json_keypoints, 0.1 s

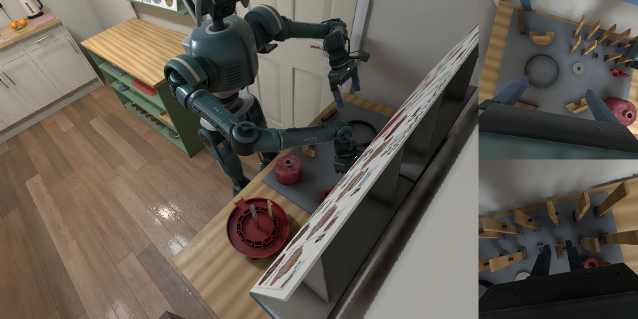R 635 -36 926, 42 -1 -91, -2 -100 0, 30. L 462 200 1064, 42 -1 -91, -3 -100 0, 110. Base. Camera 758 -596 1701, -52 38 -76, 73 67 -16
{"right": {"points": [584.2, -34.5, 1035.3, 635.3, -11.1, 926.4, 634.1, -60.6, 926.5]}, "left": {"points": [411.4, 201.4, 1172.5, 460.0, 134.7, 1063.8, 464.3, 264.7, 1063.8]}, "base": [0.0, 0.0, 0.000]}

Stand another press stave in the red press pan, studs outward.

{"right": {"points": [584.1, -34.6, 1035.4, 634.9, -25.9, 926.5, 634.4, -45.9, 926.5]}, "left": {"points": [411.3, 201.4, 1172.2, 459.8, 134.7, 1063.5, 464.1, 264.7, 1063.5]}, "base": [0.0, 0.1, 0.000]}
